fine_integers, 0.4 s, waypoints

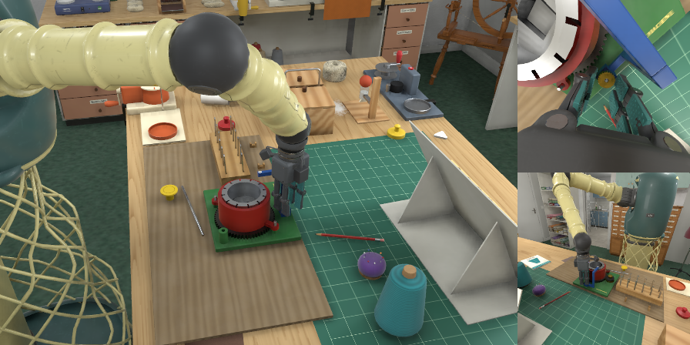R 690 -339 72, 0 0 -100, 95 31 0, 33. Base. Camera 218 -1276 919, 31 75 -58, 92 -38 0
69041,-33911,7156,-18393,-25427,-2,3252,0,0,0

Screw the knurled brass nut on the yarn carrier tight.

69825,-33450,7216,-10037,-29722,-13,3253,1,3,2
